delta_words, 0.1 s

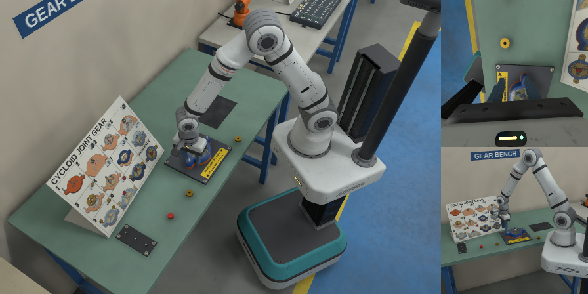R -110 1084 808, 0 100 1, -92 0 38, 42. Base. Camera 1199, 0 78 63, 100 0 0

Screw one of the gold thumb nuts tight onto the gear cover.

R left 8 down 20 near 55 ccw 20 B500500500
